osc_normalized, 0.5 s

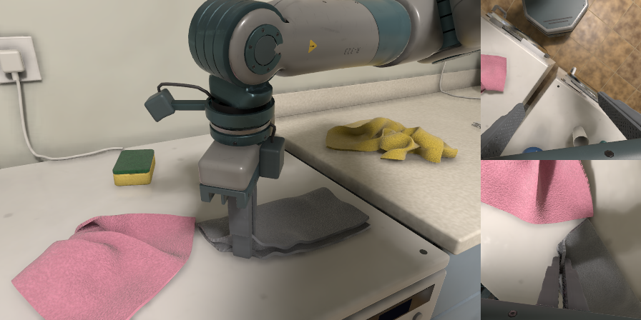R 380 -416 18, 0 -14 -99, 1 -99 14, 6. L 593 -36 288, 0 0 -100, 0 100 0, 128. Camera 279 -72 307, 27 -86 -42, -95 -30 1

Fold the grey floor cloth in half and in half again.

[-0.244, -0.246, 0.365, 0.068, -0.041, -0.686, 1.00, -0.003, 0.000, 0.001, 0.000, 0.000, 0.000, -1.00]
